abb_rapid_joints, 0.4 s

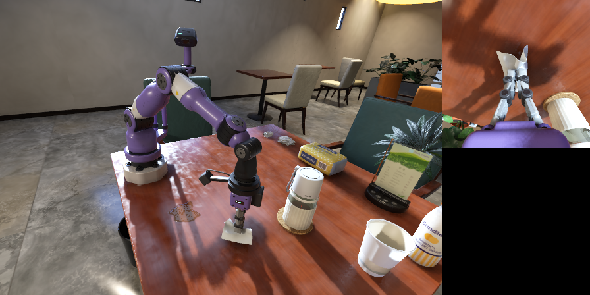R joints 26 45 73 0 61 -23, 373 -185 49, 1 -1 -100, 6 100 -1, 2. Camera 400 -554 447, -20 87 -46, 97 25 6
MoveAbsJ [26.3,45.3,72.6,0.3,61.2,-23.0], vmax, fine, tool0;
g_MoveTo 1.6;

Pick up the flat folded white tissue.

MoveAbsJ [23.6,25.1,106.8,0.1,48.0,-2.1], vmax, fine, tool0;
g_MoveTo 0.0;
